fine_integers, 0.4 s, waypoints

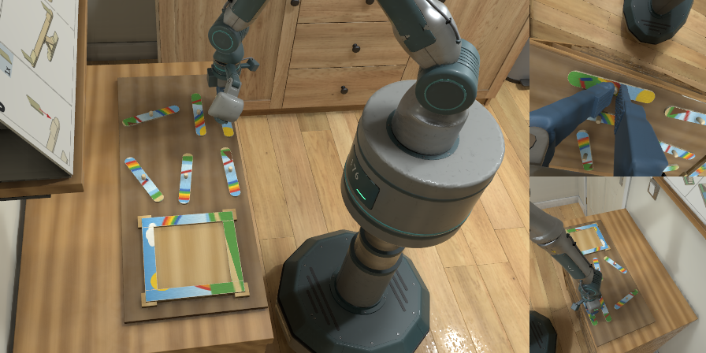R 426 -277 34, 1 4 -100, 13 99 4, 7. Camera 800 729 1143, -28 -55 -78, -94 34 10
42554,-27706,3368,2114,31315,662,747

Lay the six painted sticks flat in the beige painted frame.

42593,-27556,3184,2098,31000,3692,1400
